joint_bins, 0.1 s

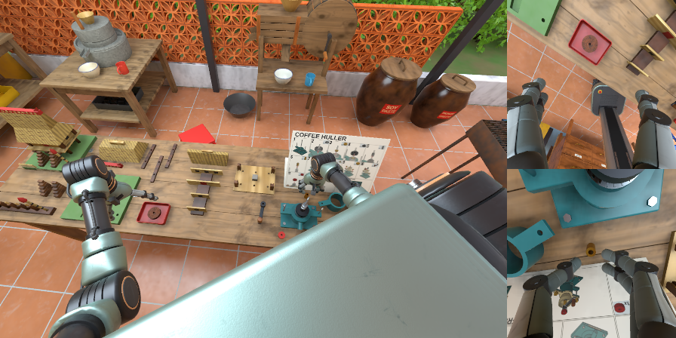R joints 0 27 66 29 -69 -63, 382 -453 825, 0 0 -100, 62 78 0, 30, tips 0 -24 145, 12 23 147, -12 23 147. L joints 24 0 79 0 -104 90, 545 237 1011, 0 0 -100, 0 -100 0, 126, tips 0 75 145, 12 -74 147, -12 -74 147. Torso joints 933. Base. Head -26 57. Camera 117 -31 1680, 48 -23 -84, -44 -90 0

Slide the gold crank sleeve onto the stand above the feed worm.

129 128 127 128 129 128 60 128 128 128 128 128 128 128 128 128 128 128 128 128 128 128 255 128 128 128 128 128 128 128 128 128 128 128 128 128 128 128
